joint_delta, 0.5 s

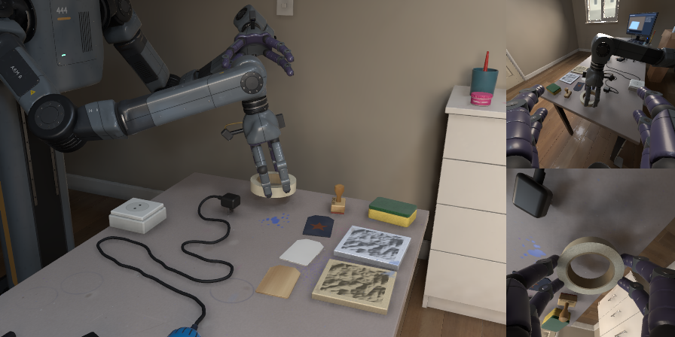R joints 48 16 -36 73 -142 93 89, 737 -45 795, 20 12 -97, -50 87 0, 98, tips 22 -59 176, 22 58 176, -22 57 176, -22 -57 176. L joints 10 30 10 112 -95 79 -140, 608 156 1029, 45 -80 -39, -88 -46 -8, 151, tips 22 88 176, 22 -88 176, -22 -88 176, -22 88 176. Torso joints 554. Camera 1164 -1153 1252, -37 86 -34, 92 40 1

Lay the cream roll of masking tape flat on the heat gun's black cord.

R537606490582578558612485t500514499i500479498m500478498r500523498
